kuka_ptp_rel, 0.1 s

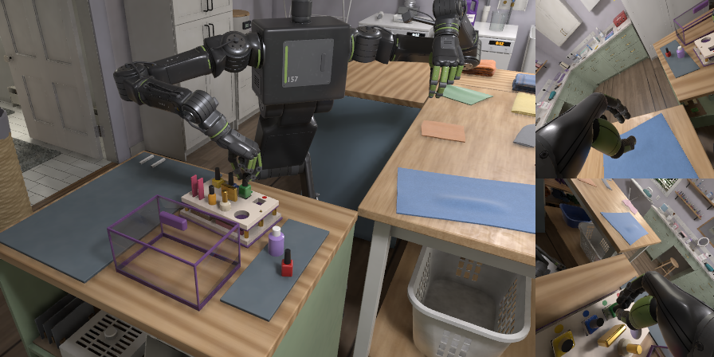R joints 50 77 -53 114 106 -63 -44, 385 -267 128, 0 1 -100, 28 96 1, 6, tips 15 35 124, 24 55 125, 6 55 125, -10 43 57, -22 42 52. L joints 78 68 -41 124 89 -91 29, 400 249 325, 1 0 -100, -91 42 -1, 32, tips 15 -23 124, 24 -70 125, 7 -70 125, -10 -41 66, -21 -39 60. Torso joints 468. Base. Camera 1366 -479 698, -83 23 -50, 26 96 1

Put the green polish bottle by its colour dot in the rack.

R: PTP_REL {A1 -0.12, A2 0.06, A3 -0.03, A4 -0.07, A5 0.04, A6 0.10, A7 -0.19}
R: GRIP(0.0)
